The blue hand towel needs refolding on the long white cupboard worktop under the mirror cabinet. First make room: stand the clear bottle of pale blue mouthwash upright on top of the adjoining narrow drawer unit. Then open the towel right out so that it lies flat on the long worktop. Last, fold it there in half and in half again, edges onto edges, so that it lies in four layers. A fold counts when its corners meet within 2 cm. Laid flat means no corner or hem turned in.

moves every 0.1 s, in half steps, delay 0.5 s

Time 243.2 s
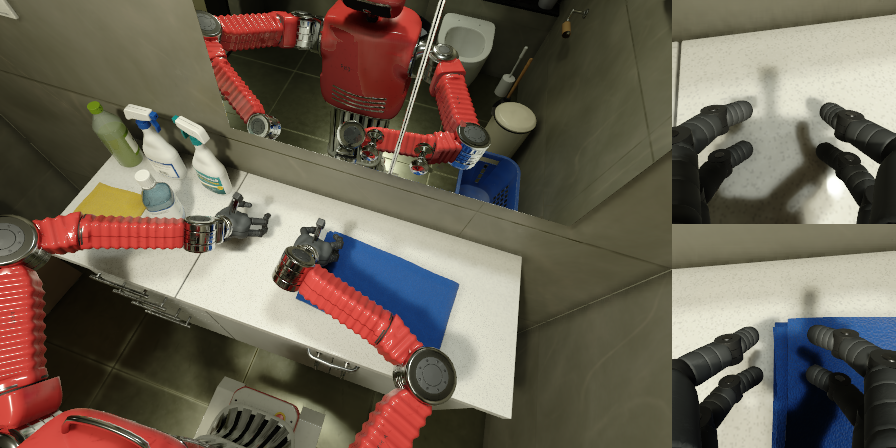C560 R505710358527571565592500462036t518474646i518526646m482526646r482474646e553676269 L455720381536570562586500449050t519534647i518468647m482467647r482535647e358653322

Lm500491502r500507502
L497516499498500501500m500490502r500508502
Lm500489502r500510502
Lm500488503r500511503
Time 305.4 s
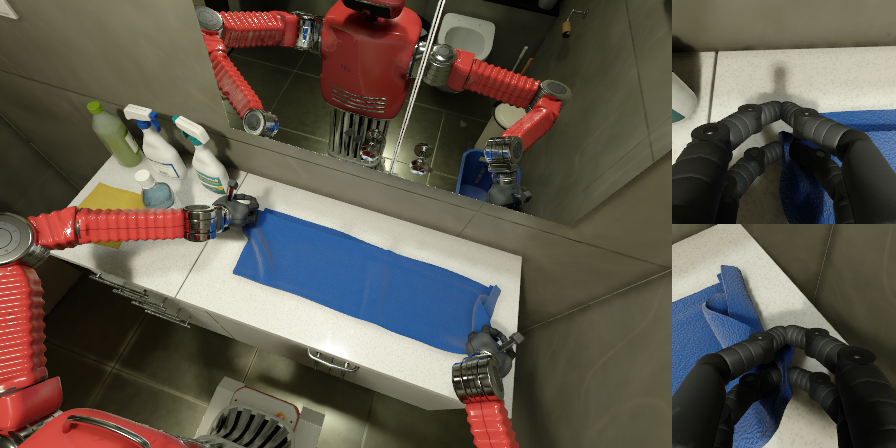C560 R609710291557570543560500420000t518497647i518506648m482509645r482492645e583677185 L450713386527570566593500462000t519502647i518493648m482494647r482511647e359649321

R502508486m500469481r500531481
R502502490t500518488i500471481m500476487r500523487
R502498490t500506496i500487493m500488497r500512497
R501496493t500493499i500503498m500501501r500499501
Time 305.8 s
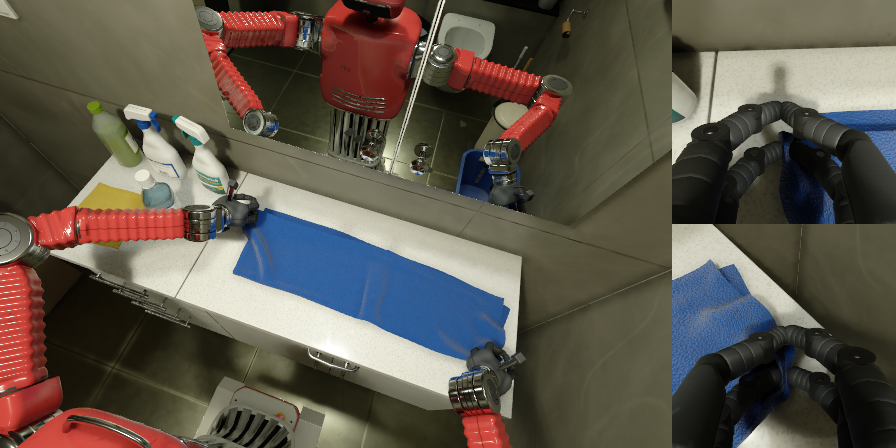C560 R611717282561571537552500414000t518497647i518506648m482509645r482492645e581677179 L450713386527570566593500462000t519502647i518493648m482494647r482511647e359649321

R502496495t500496500i500502499m500499501r500501501
R502496495t500494500i500505500m500502500r500498500
R501496493t500497501m500501500r500499500
R501498493t500494501i500506501m500504500r500496500
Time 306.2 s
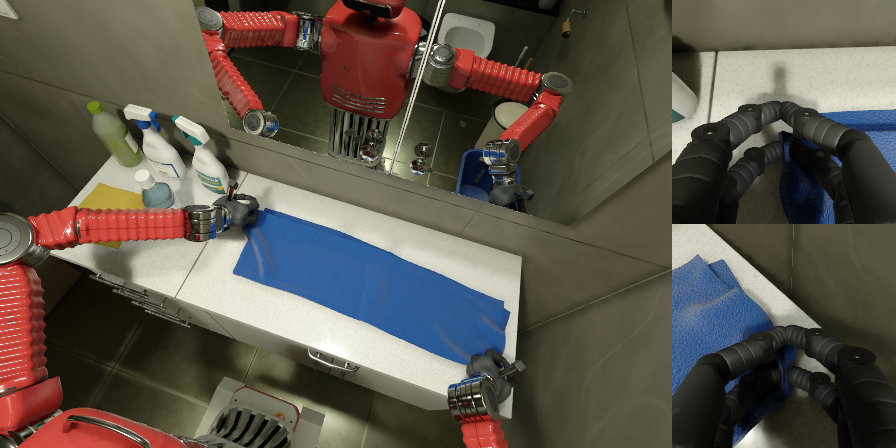C560 R611719279561571535550500413000t518496647i518506647m482509645r482491645e581677176 L450713386527570566593500462000t519502647i518493648m482494647r482511647e359649321

R502496495t500498500i500502500m500502500r500499500
R502488495t500496500i500504500m500504500r500496499
R502478495t500494500i500507500m500506500r500495500
R500460496t500491500i500510500m500509500r500492500
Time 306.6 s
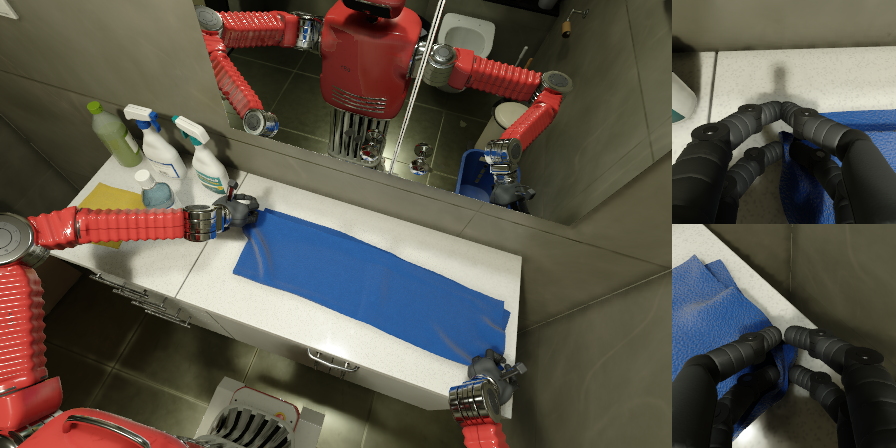C560 R612719278561571535550500413003t518490646i518509646m482511647r482488647e580677175 L450713386527570566593500462000t519502647i518493648m482494647r482511647e359649321

R499446498t500499500i500501500m500500499r500501500
R502446508500496500500t500499500i500501500m500501500r500499500
R506456520500490500500t500499500i500501500m500501500r500499500
R512474536500478500500t500494500i500506500m500506500r500494500
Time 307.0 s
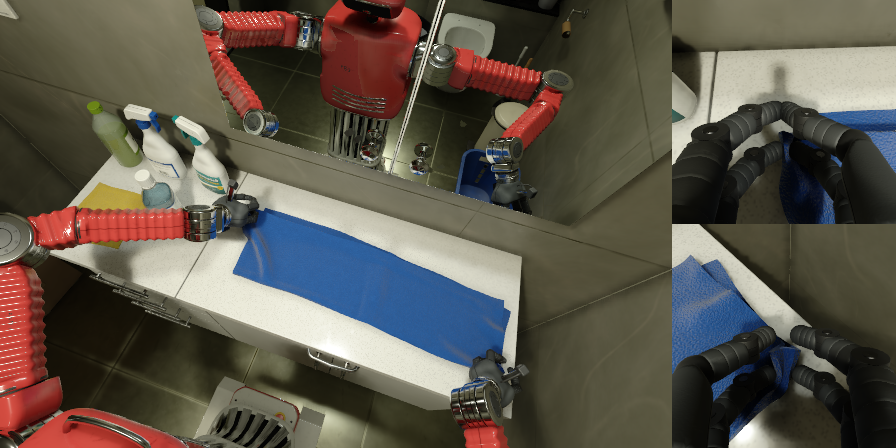C560 R612718277561571535550500413012t518486647i518514647m482515647r482485647e580676174 L450713386527570566593500462000t519502647i518493648m482494647r482511647e359649321

R516492553500468500500t500499500i500501500m500501500r500499500
R520502560500464500500t500498500i500503500m500503500r500497500
R521504561502462499500m500501500
R520506564502460499500t500496500i500504500m500504500r500496500
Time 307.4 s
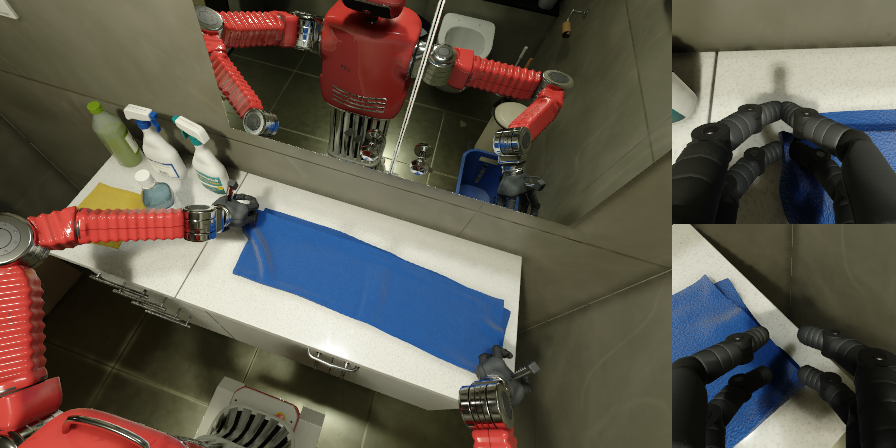C560 R612709277561571536551500414021t518482647i518518647m482519646r482482647e580676175 L450713386527570566593500462000t519502647i518493648m482494647r482511647e359649321

R520506564502460499500t500499500i500501500m500501500r500499500
R522504563500462500500t500498500i500502500m500502500r500498500e510502540
R522504563500462500500e511498546
R519502558502464499500
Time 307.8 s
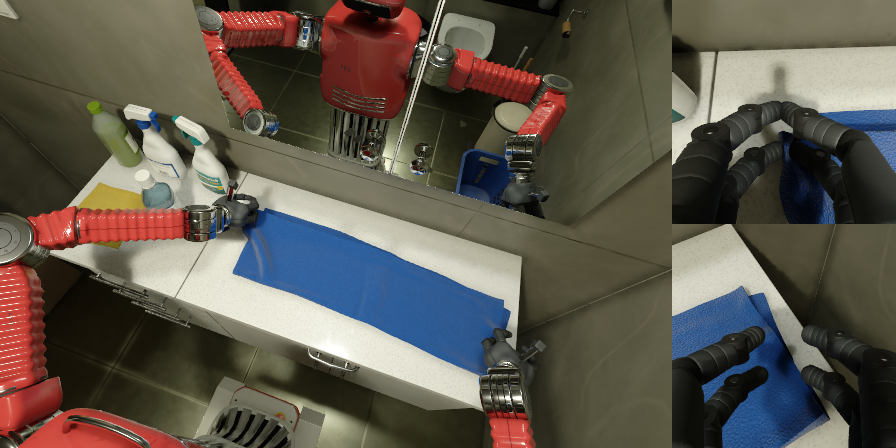C560 R616707290550571549570500428028t518478647i518522647m482522647r482478647e581676179 L450713386527570566593500462000t519502647i518493648m482494647r482511647e359649321

R516502548502470499500
R508502529502482499500t500499500i500501500m500501500
R504498512502492499500
R501496502
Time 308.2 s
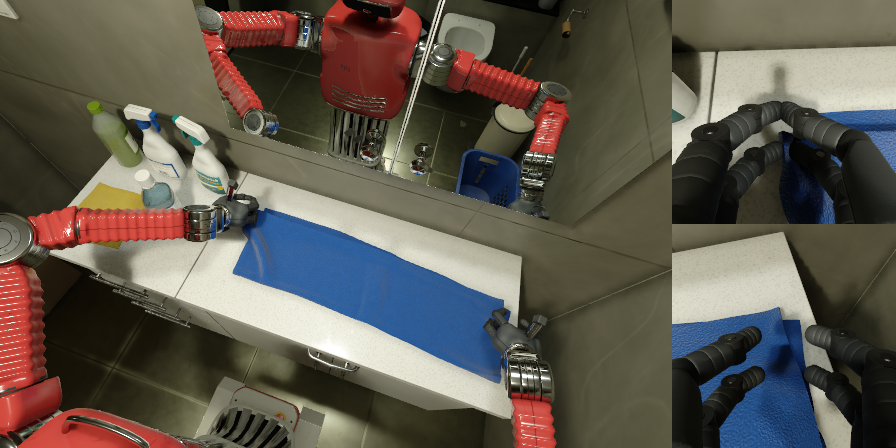C560 R620708304534571561587500451033t518475647i518524647m482525647r482475647e583677187 L450713386527570566593500462000t519502647i518493648m482494647r482511647e359649321

hold
hold
hold
hold
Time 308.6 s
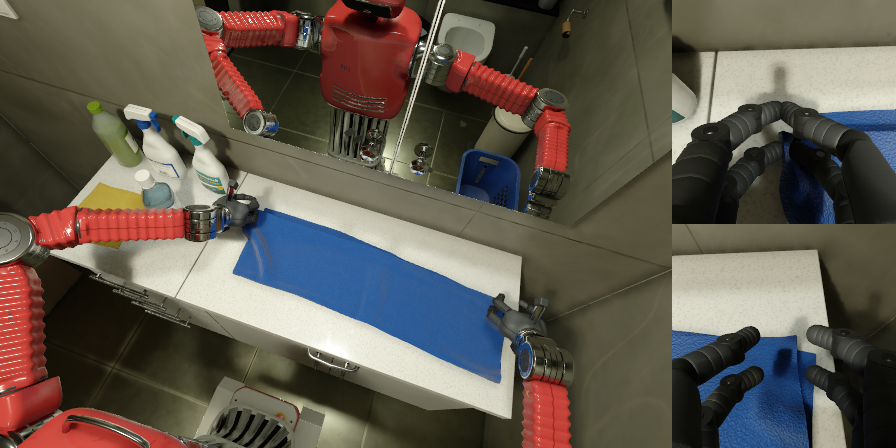C560 R623710313523571567595500468035t518474647i518526647m482526647r482475647e584677196 L450713386527570566593500462000t519502647i518493648m482494647r482511647e359649321

hold
hold
hold
hold
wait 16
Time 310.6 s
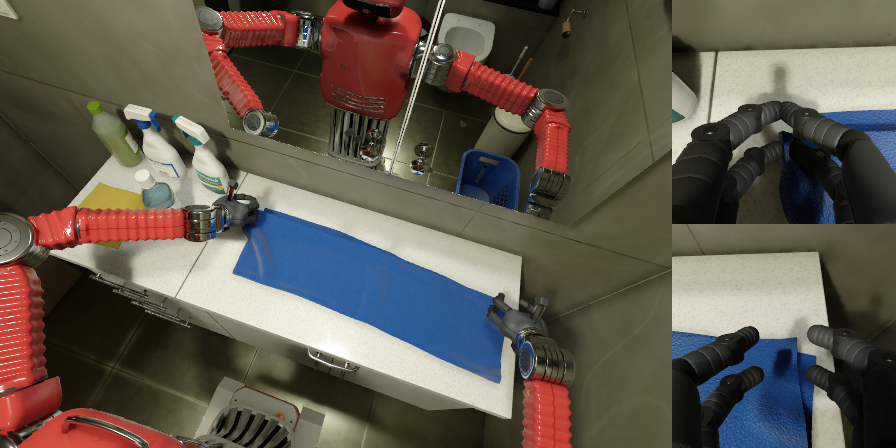C560 R623709314523570567595500468036t518474647i518526647m482526647r482475647e584678196 L450713386527570566593500462000t519502647i518493648m482494647r482511647e359649321

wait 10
R500498500
R502506508
R506516520
R509526531
R513534538
R509534531
R505530518499500498500
R504526507
R501522502t500501500i500499500m500499500r500501500
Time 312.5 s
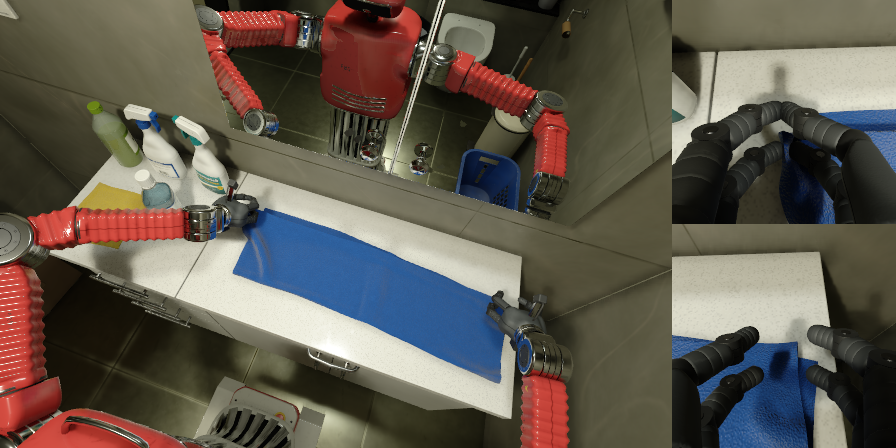C560 R624712317522570567595500468036t518474647i518526647m482526647r482475647e584678198 L450713386527570566593500462000t519502647i518493648m482494647r482511647e359649321

R499514498
R496506497t500503500i500498500m500498500r500503500
Rt500503499i500497499m500498499r500503499
R497500499t500508498i500489497m500490497r500511497
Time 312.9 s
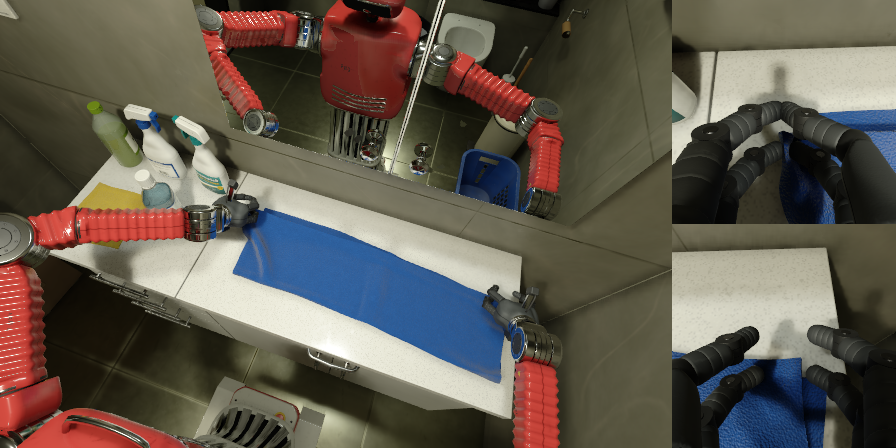C560 R626720322523571567595500468036t518474647i518526647m482526647r482475647e584680205 L450713386527570566593500462000t519502647i518493648m482494647r482511647e359649321

R497498499t500503500i500497500m500497500r500503500
R496498500t500504501i500497501m500497501r500504501
Rt500502501i500499502m500498502r500502501
R496498500t500504498i500494498m500494498r500506498
